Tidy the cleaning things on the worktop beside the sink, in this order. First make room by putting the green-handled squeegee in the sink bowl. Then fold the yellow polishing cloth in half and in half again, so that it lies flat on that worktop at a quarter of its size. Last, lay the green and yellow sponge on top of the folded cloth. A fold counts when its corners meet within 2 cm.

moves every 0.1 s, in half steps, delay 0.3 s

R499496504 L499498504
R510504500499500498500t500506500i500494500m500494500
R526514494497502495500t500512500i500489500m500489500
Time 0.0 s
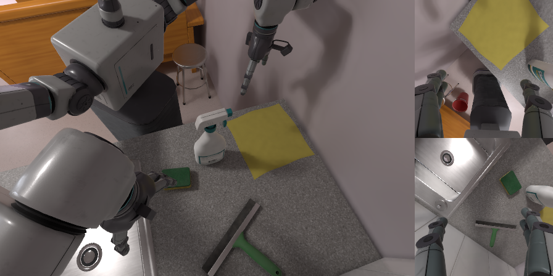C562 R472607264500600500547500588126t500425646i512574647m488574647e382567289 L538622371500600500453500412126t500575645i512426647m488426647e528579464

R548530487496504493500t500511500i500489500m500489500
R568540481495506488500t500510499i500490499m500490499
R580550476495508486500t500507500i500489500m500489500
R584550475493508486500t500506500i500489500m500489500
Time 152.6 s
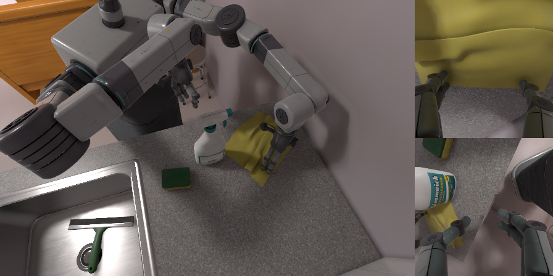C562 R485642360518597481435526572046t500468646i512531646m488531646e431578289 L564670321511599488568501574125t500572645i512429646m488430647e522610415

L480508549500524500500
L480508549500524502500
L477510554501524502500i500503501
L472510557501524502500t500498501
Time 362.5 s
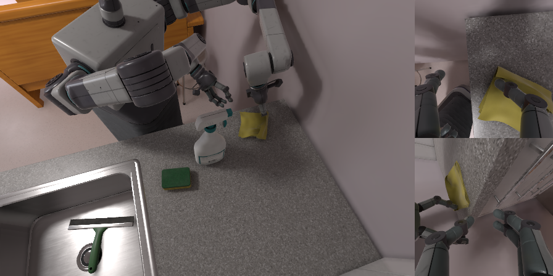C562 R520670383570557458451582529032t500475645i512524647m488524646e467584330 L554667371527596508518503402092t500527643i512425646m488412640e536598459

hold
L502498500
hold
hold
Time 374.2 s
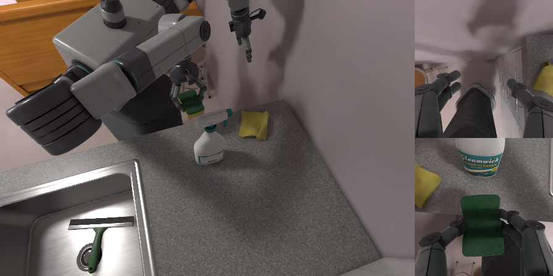C562 R486644358512593464409496459048t500465646i512531647m488531647e437573298 L538636418527596507518502402082t500550646i512451647m488451647e524594507

hold
Rt500507499i500494499
Rt500505499i500496499m500496499
R497498497t500504500i500497500m500497500
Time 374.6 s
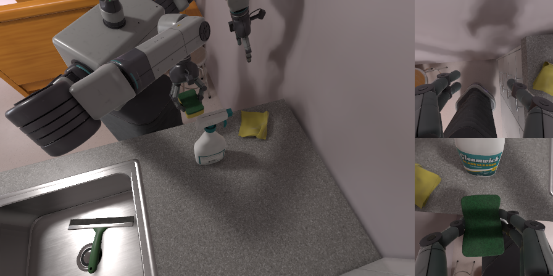C562 R486644358511593465409496459044t500467645i512529647m488529646e436574297 L538636418527596507518502402082t500550646i512451647m488451647e524594507

R495498495t500503500i500498500m500498500
Rt500502500i500498500
Ri500498499m500498499
hold
hold
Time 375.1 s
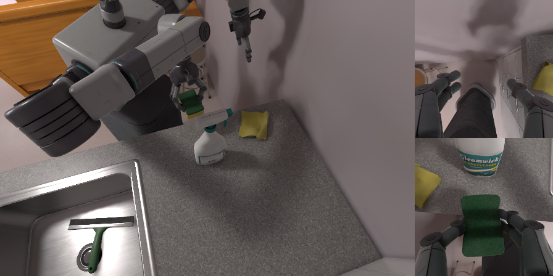C562 R486644358511593465409496459046t500467646i512529647m488530647e436574297 L538636418527596507518502402082t500550646i512451647m488451647e524594507

Re497490505
Rt500506499i500495499m500495499e484468517
Rt500508499i500494499m500494499e473450528
Ri500493499e466444537
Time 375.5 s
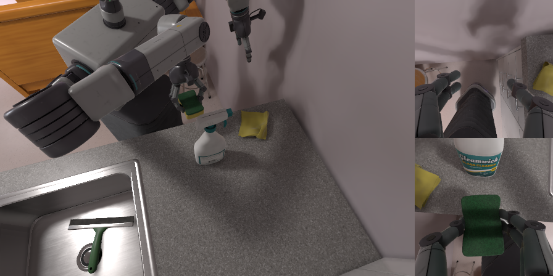C562 R486644358511593465409496459048t500466646i512531647m488531647e436573297 L538636418527596507518502402082t500550646i512451647m488451647e524594507

Ri500494499e466446541
Rt500505499i500496499e465448543
Rt500504499m500497499e467452545
Rt500503500i500497500m500497500e466454549
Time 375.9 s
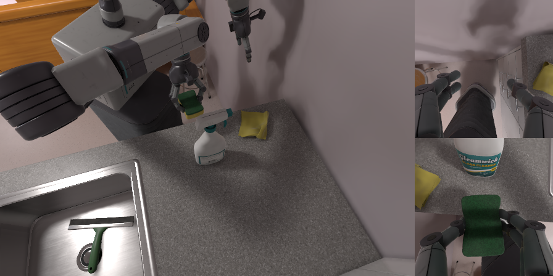C562 R486644358511593464409495459045t500467646i512529647m488530646e429562304 L538636418527596507518502402082t500550646i512451647m488451647e524594507

Ri500498500e467456554
Rt500503500m500498500e473468543
Rt500503499
hold
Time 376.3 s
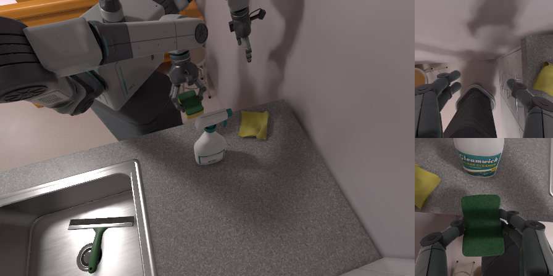C562 R486644358511593465409495459047t500466646i512530647m488530647e421552315 L538636418527596507518503402082t500550646i512451647m488451647e524594507

hold
Rt500505499i500496499m500496499
Rt500507499i500495499m500495499
R508498502500504500500t500508499i500494499m500494499
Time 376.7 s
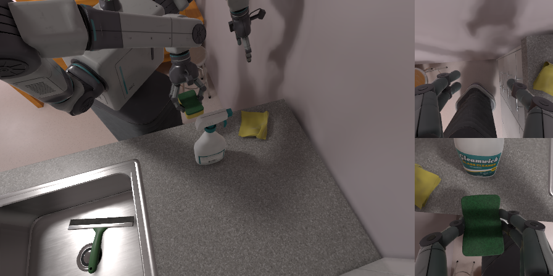C562 R486644358511593465409495459048t500465646i512531647m488531647e419550317 L538636419527596507518502402082t500550646i512451647m488451647e524594507

R528502503498512500500e543514502
R556504505499520498500t500506499i500495499m500495499e575532497
R582508509500530498500t500505499i500496499m500496499e602552495
R597510509500534498500t500504499i500497499m500497499e612568498
